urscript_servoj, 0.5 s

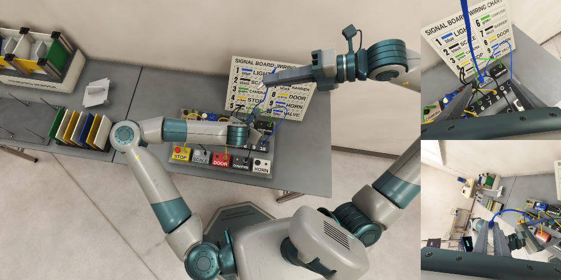R joints 134 46 -86 111 -52 50 -95, 492 -26 610, 31 81 -50, 0 -53 -85, 12. L joints 101 27 -86 132 -108 73 -116, 511 -35 255, 40 -41 -82, -71 -70 0, 100. Torso joints 719. Base. Camera 152 202 1157, 34 -6 -94, -19 -98 0
servoj([2.3394, 0.8031, -1.5057, 1.9409, -0.9095, 0.8704, -1.6559]) # right
rq_move(230) # right
servoj([1.7632, 0.4697, -1.5081, 2.2979, -1.8912, 1.2748, -2.0217]) # left
rq_move(56) # left
set_torso([0.719])
set_base([0.000, 0.000, 0.0000])

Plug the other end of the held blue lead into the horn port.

servoj([2.3416, 0.7981, -1.5064, 1.9423, -0.9130, 0.8670, -1.6489]) # right
rq_move(255) # right
servoj([1.7631, 0.4770, -1.5074, 2.3020, -1.8895, 1.2740, -2.0249]) # left
set_base([0.000, 0.000, 0.0005])
